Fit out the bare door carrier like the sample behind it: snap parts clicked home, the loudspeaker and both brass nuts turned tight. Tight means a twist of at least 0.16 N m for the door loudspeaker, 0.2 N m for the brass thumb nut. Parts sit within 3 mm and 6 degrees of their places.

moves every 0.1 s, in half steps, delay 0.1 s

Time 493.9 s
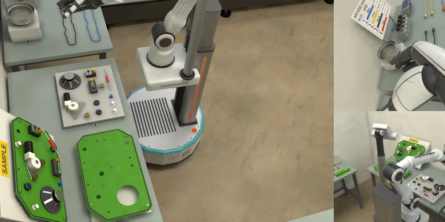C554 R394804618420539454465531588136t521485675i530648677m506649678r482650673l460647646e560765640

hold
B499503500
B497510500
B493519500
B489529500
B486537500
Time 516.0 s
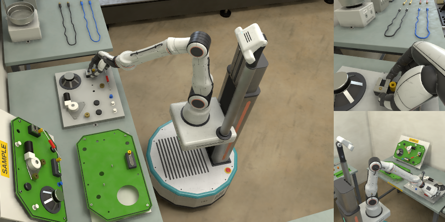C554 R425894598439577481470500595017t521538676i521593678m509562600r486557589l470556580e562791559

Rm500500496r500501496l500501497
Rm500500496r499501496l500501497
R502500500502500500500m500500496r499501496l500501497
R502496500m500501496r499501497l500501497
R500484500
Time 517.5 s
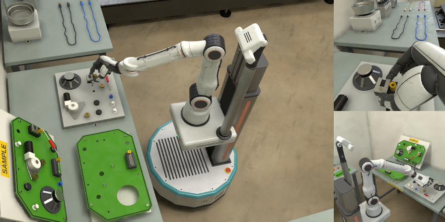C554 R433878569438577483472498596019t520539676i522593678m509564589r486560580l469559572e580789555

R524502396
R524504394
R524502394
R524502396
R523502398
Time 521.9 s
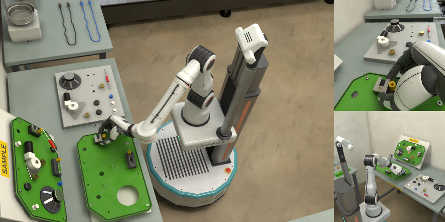C554 R453888485437576480470500595019t523538676i522593678m509564589r485561579l469559572e564792538

R499502504t500499500i501500500
Rt500499500i500501500
R498502502t500499500i500502500
R498496502t500499500i500502500
R500476502t500496500i500506500m500499502r500499502l500499502
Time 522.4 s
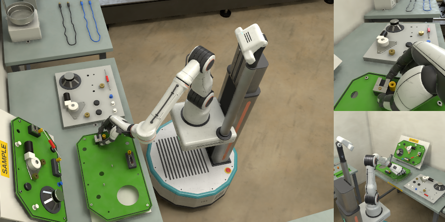C554 R453888486438576481470499595023t523535677i522595678m509564589r485561579l469559572e564792537

R502456502t499492500i499508500m500499508
R502448502t499494500m500497510r500498509l500499506
R500452502t499497500m499499510r500498506l502496506
R500470502m499500507l502498508
Rm500500503r501498505
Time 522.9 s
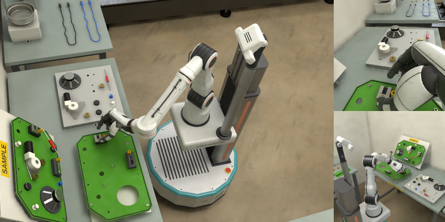C554 R453877486438576481470499595033t522528677i521604678m509561602r486558587l470555580e567791541

R500498502t500501500m500500503l500501504
Rr500500503l500500503
Ri500501500r500500502
Rt500495501i501507501m500500507
Rt499482502i503520502m499507531r500500501
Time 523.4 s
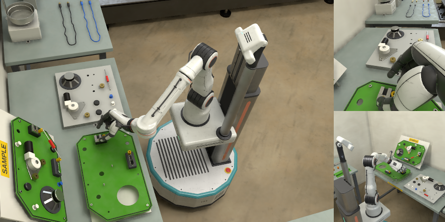C554 R453877486438576481470499595035t522528677i522607679m509561607r486556593l469556585e567791541

Rt500467501i506532501m497538560
Rt500464498i508533498m498571561r499501501
Rt500475496i509521497m501569535
Rt500489497i506510498m504547509
Ri503503499m502522500
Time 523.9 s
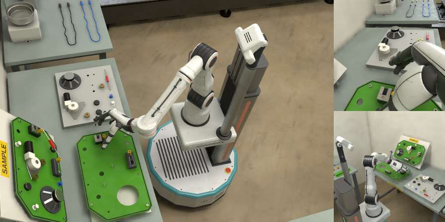C554 R453877486438576481470499595133t521486676i532647678m507634679r486557594l469556585e567791541

hold
Rt500505501i500497501m500500499
R491492519500498498500t500511501i500490501m500492499
R476484545503496494500t500515501i500486501m500488500
R462480571506494489500t500513500i500489499m500487500
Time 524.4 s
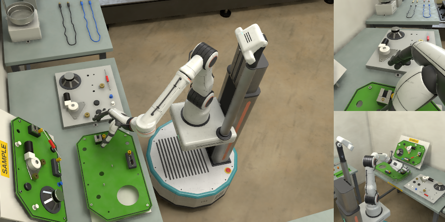C554 R450875490439577481469499595121t521496677i533637678m509640677r486557594l469556585e567790543

R451480585508490487500t500512500i500489500m500487501
R446482592509488485500t500513500i500488500m500488500
R448488595509488485500t500514500i500487500m500488500
R446492594511488486500t500512500i500488500m500488500
R444494594513488484500t500503500i500495500m500490500
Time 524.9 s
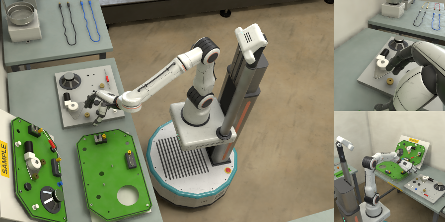C554 R438873512452586481459497591084t521515677i533620678m509622678r486557594l469556585e569790549

R444494594513488484500t500502500i500495500m500495500
R443496596513488484500t500503500l501500499
R444496594513488484500t500499500i500499500m500499500l501500500
R443496596513488484500t500502500i500498500m500498500
R446496594513488484500t501513499i500493500m500493499r500501497l500500497
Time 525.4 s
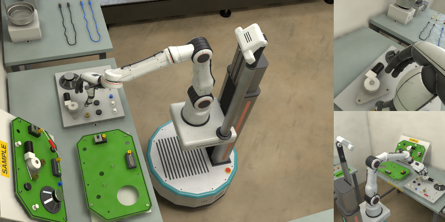C554 R422872540472595486445496584073t521519677i533613678m509614678r486557594l470556585e559791550

R446498594513486484500t500501500i501500500m501500500r501500500l500499500
R446500594513486484500i500502500m500502500r500500501l500500501
R444500594513488484500
R444502592513488486500i500501500
R446504592510488488500
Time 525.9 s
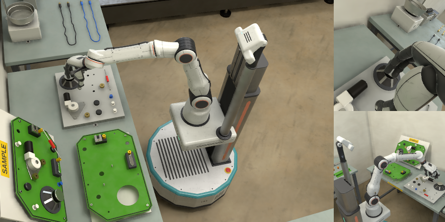C554 R407873566490599494434498575071t521520677i533613678m509613678r486557594l469556585e542797553

R449512589510490489500
R452522581510492489500
R469532554507494493500
R486538524
R497526506
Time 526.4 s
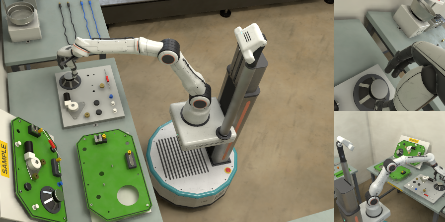C554 R397880583500600500429500570072t521520677i534613678m509614678r486557594l469556585e528805558

R502512500502500500500
hold
hold
hold
hold
hold
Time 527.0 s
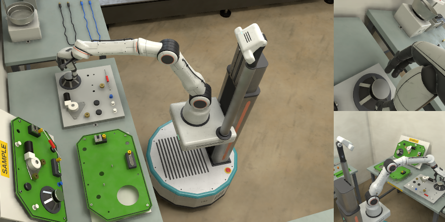C554 R398881584500600500429500570072t521520677i534613678m509614678r486557594l469556585e527805558

R502498498
hold
R502498498
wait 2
R500512498
R500524498
R500528498
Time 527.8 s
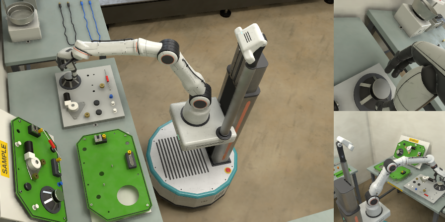C554 R397883583500600500429500570072t521520677i534613678m509614678r486557594l469556585e527805558

R500522500
R502516500
R502512500t500503500i500497500m500497500
R502506500t500505500i500495500m500495500
Rt500505500i500495500
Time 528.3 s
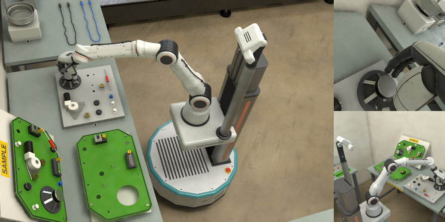C554 R397889583500600500429500570069t521521677i534611678m509612678r486557594l469556585e526806558

Rt500504500i500495500m500495500
Rt500504500i500495500m500495500
Rt500504500i500495500m500495500
Rt500504500i500495500m500495500
Rt500504500i500495500m500495500
